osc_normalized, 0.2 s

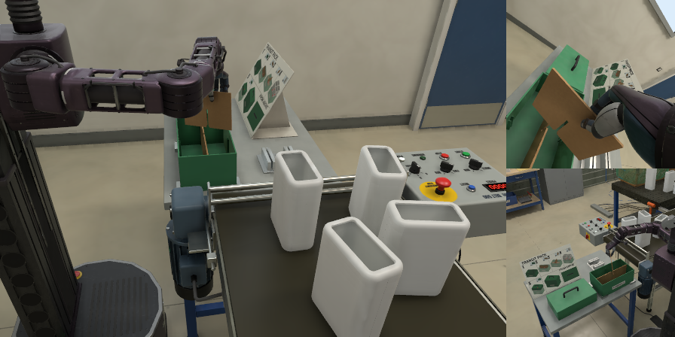R 486 96 164, 1 1 -100, 35 94 1, 0, tips 14 33 103, 17 44 106, 5 42 104, -11 40 101, -23 41 91. Base. Camera 325 -1007 621, 22 81 -54, 97 -24 3

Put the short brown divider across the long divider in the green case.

[-0.048, 0.009, 0.000, 0.002, -0.005, 0.079, 1.00, 0.000, 0.000, 0.000, 0.000, 0.000, 0.000, 0.000, 0.000, 0.000, 0.000, 0.000, 0.000, 0.000, 0.000, 0.000, 0.000, 0.000, 0.000]
